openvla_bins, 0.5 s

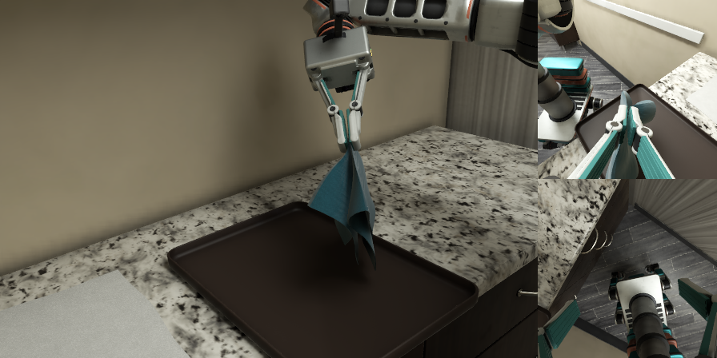R 611 -95 698, 5 92 39, 99 0 -15, 144. L 111 -58 719, 2 86 -52, -95 17 25, 3. Camera 1376, -5 -92 -39

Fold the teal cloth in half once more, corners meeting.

128 128 128 128 128 128 255 129 128 128 128 128 128 0
